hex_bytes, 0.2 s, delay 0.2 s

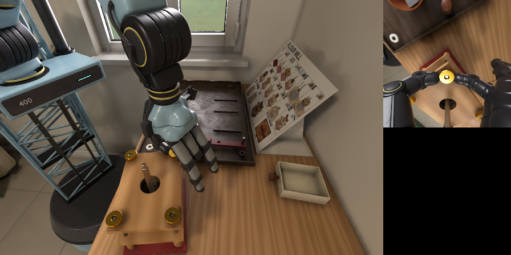R -56 363 302, 0 100 -1, 80 -1 -60, 26, tips 0 -27 157, 30 99 174, 0 23 159, -30 99 174. Camera 1364, -2 66 75, 100 3 0

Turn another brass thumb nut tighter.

7FE800800800800801BE18008008008008207DF8008008008008547B8
